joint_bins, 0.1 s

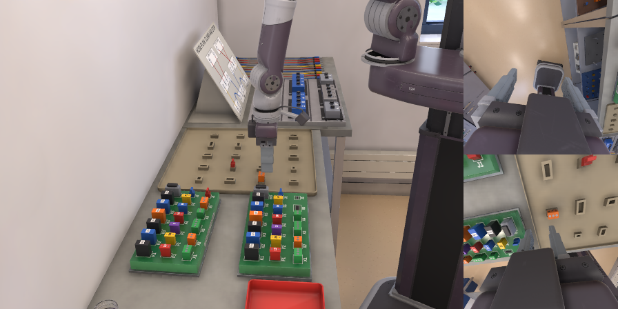R joints 33 33 39 97 2 12 26, 344 -370 83, 0 1 -100, -87 -49 0, 34. L joints 1 37 24 76 0 44 -1, 523 195 194, 0 0 -100, 0 -100 0, 94. Torso joints 831. Base. Camera 1205 176 644, -70 -54 -46, -59 81 -4

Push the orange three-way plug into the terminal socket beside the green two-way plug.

135 132 129 125 128 126 122 92 128 128 128 128 128 128 128 255 128 128 128 128
